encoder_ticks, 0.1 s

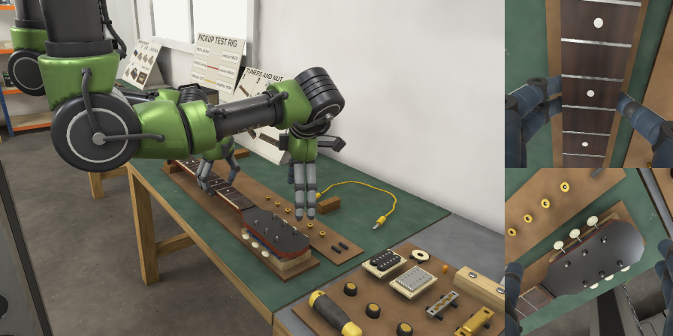R joints 7 -6 104 37 -83 111, 452 -196 142, 0 0 -100, -45 -89 0, 126, tips 0 -75 146, 12 74 147, -12 74 147. L joints -33 -12 95 -28 -53 -133, 396 66 54, -1 0 -100, 100 5 -1, 39, tips 0 29 145, 12 -28 146, -12 -27 146. Torso joints 842. Base. Camera 13 -708 505, 49 77 -42, 85 -53 2
2122,1976,3232,2474,1100,3309,126,0,-75,146,12,74,147,-12,74,147,1674,1911,3125,1726,1450,536,39,0,29,145,12,-28,146,-12,-27,146,842,0,0,2048

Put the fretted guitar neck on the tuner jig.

2122,1976,3232,2474,1101,3308,126,0,-75,146,12,74,147,-12,74,147,1668,1911,3132,1717,1438,546,25,0,3,137,12,-7,139,-12,-6,139,842,0,0,2048
